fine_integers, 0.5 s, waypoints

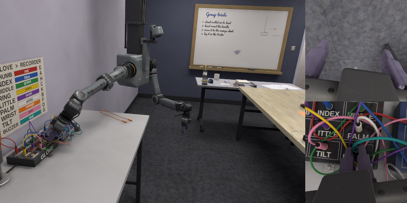R 44 -995 864, -49 -31 -81, -55 84 1, 11. L 489 48 614, 0 0 -100, 0 -100 0, 94. Base. Camera 992 -1809 1436, -39 88 -29, 91 42 5
4417,-99472,86436,7318,-24220,2182,1065,48883,4769,61419,31409,2,-4,9400,0,0,0

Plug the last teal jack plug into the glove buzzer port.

4486,-99299,86712,7339,-24246,2189,2265,48886,4871,61411,31416,1,-1,9400,0,-1,0
